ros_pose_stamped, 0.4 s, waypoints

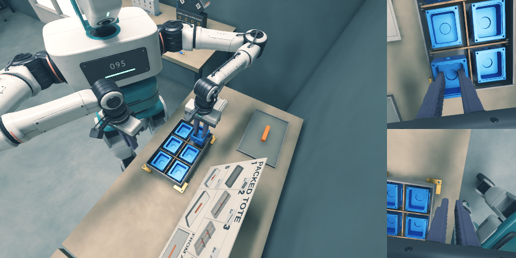R 306 -58 1025, 0 0 -100, -86 -51 0, 13. L 346 214 957, 0 0 -100, -86 -51 0, 25. Base. Camera 694 -44 1629, -47 30 -83, 48 87 4
right_pose: {position: {x: 0.3064, y: -0.0578, z: 1.0250}, orientation: {x: 0.869, y: -0.494, z: 0.000, w: 0.000}}
right_gripper: {position: 0.0132}
left_pose: {position: {x: 0.3463, y: 0.2144, z: 0.9566}, orientation: {x: -0.869, y: 0.495, z: -0.002, w: 0.002}}
left_gripper: {position: 0.0249}
base: {forward: 0.0000, left: 0.0000, turn_left: 0.000}

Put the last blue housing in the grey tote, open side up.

right_pose: {position: {x: 0.3062, y: -0.0580, z: 1.0251}, orientation: {x: 0.869, y: -0.494, z: 0.000, w: 0.000}}
left_pose: {position: {x: 0.3465, y: 0.2152, z: 0.9205}, orientation: {x: -0.869, y: 0.495, z: -0.002, w: 0.002}}
left_gripper: {position: 0.0291}
